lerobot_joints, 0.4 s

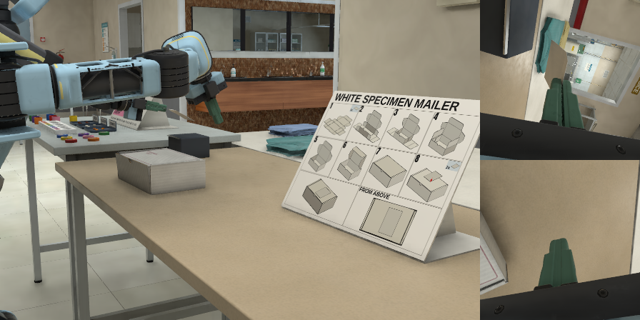R joints 126 8 -81 65 69 -87 -33, 681 -28 174, 42 0 -91, 91 -1 42, 0. L joints 136 62 -118 110 2 -41 11, 682 331 181, 98 -6 -21, 21 -1 98, 0. Torso joints 345. Base. Camera -129 -1355 331, 55 82 -17, 83 -55 0
{"right_j1.pos": 125.8, "right_j2.pos": 7.7, "right_j3.pos": -81.2, "right_j4.pos": 65.2, "right_j5.pos": 69.0, "right_j6.pos": -86.9, "right_j7.pos": -32.9, "right_grip.pos": 0, "left_j1.pos": 136.4, "left_j2.pos": 62.2, "left_j3.pos": -118.1, "left_j4.pos": 109.8, "left_j5.pos": 1.6, "left_j6.pos": -40.9, "left_j7.pos": 11.1, "left_grip.pos": 0, "t1.pos": 345.4, "forward.pos": 0.0, "left.pos": 0.0, "turn_left.pos": 0.0}

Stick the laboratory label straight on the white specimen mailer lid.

{"right_j1.pos": 125.7, "right_j2.pos": 8.4, "right_j3.pos": -80.8, "right_j4.pos": 67.1, "right_j5.pos": 69.7, "right_j6.pos": -88.3, "right_j7.pos": -32.0, "right_grip.pos": 0, "left_j1.pos": 136.4, "left_j2.pos": 62.0, "left_j3.pos": -117.8, "left_j4.pos": 114.0, "left_j5.pos": 2.7, "left_j6.pos": -45.7, "left_j7.pos": 10.3, "left_grip.pos": 4, "t1.pos": 345.4, "forward.pos": -0.2, "left.pos": 0.0, "turn_left.pos": 0.0}
